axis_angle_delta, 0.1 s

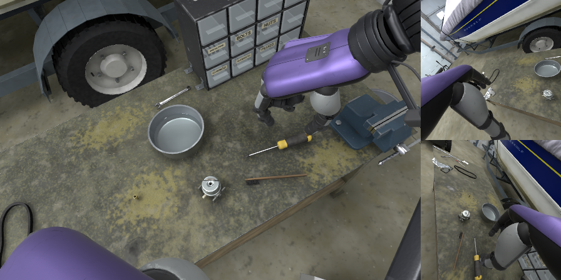R 540 -523 220, -3 -3 -100, 100 -2 -3, 44, tips 27 31 218, 27 126 220, 11 76 130, -17 70 115, -37 68 105. L 651 -128 445, 0 0 -100, -100 0 0, 168, tips 26 18 216, 37 -182 218, 7 -183 219, -22 -184 213, -49 -181 180. Camera 560 -166 771, 23 -43 -87, -95 -29 -11

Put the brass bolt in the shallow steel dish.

right position: 1.9 1.1 -0.4; rotation: 0.60 -0.79 0.11 1.9; gripper: 3.0; thumb: 0.0 1.0 0.0; index: 0.0 -1.3 0.0; middle: 0.0 0.0 0.0; ring: 0.0 0.0 0.0; little: 0.0 0.0 0.0
left position: -0.1 0.0 0.0; rotation: 0.58 0.74 -0.35 0.1
